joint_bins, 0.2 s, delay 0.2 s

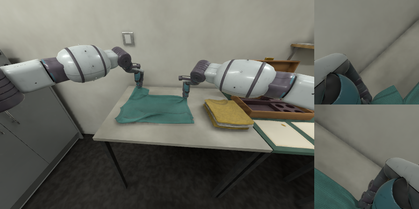R joints 128 41 -94 89 59 -62 57, 932 -165 63, 6 0 -100, 100 2 6, 0, tips 20 48 154, 31 62 155, 6 63 154. L joints 131 39 -92 79 75 -55 29, 970 169 116, 6 -2 -100, -96 29 -6, 0, tips 19 -50 154, 25 -67 155, 5 -62 154. Torso joints 278. Base. Head 3 35. Camera 266 5 444, 82 4 -57, 5 -100 0

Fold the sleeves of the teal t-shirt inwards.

128 131 128 134 122 128 133 0 128 128 128 128 128 128 128 128 128 130 133 128 142 114 124 149 0 128 128 128 128 128 128 128 128 128 128 128 128 128 128 128
